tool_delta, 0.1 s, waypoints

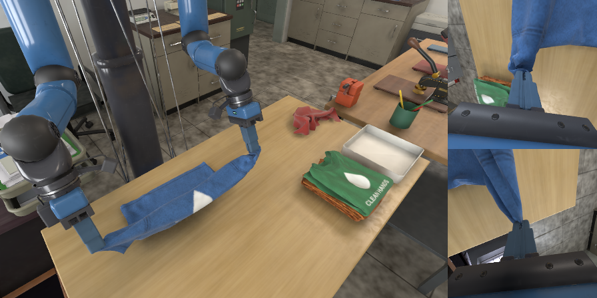R -245 464 249, 28 91 -31, 60 -42 -68, 2. L 81 465 537, 28 91 -31, -46 42 78, 3. Base. Camera 650, 0 66 75, 100 0 0

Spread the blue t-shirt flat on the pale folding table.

R499498499500500500501 L500501498501499500497 B507500500
